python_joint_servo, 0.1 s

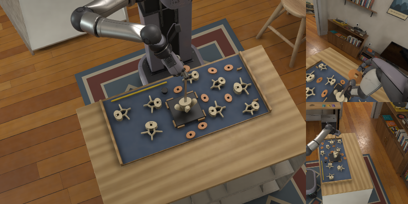R joints 121 66 80 115 98 64 -121, 478 -119 1159, -9 43 -90, 100 2 -8, 15, tips 14 20 91, 14 58 91, 5 38 52, -9 37 46. Torso joints 808. Base. Camera 1181 -386 2475, -43 8 -90, 33 94 -7
arm.servo_j([2.113, 1.160, 1.402, 2.007, 1.713, 1.111, -2.109])
arm.gripper.move(0.015)
arm.move_thumb(0.014, 0.020, 0.091)
arm.move_index(0.014, 0.058, 0.091)
arm.move_middle(0.005, 0.038, 0.052)
arm.move_ring(-0.009, 0.037, 0.046)
torso.move(0.808)
base.move(0.000, 0.000, 0.000)

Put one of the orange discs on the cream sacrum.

arm.servo_j([2.114, 1.132, 1.397, 1.997, 1.728, 1.134, -2.092])
arm.gripper.move(0.000)
arm.move_thumb(0.015, 0.030, 0.087)
arm.move_index(0.015, 0.051, 0.089)
arm.move_ring(-0.009, 0.036, 0.047)
